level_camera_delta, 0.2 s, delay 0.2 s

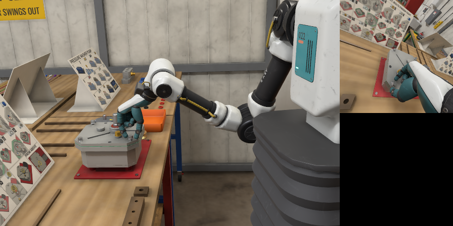R -141 421 1036, -3 100 -6, -91 0 41, 11, tips 15 28 124, 15 66 125, 6 44 74, -10 40 66, -21 39 60. Base. Camera 1442, -1 32 95, 100 4 0

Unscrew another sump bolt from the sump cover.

R500500500499508501499t500500500i500500500m500500500r500500500l500500500 B500500500
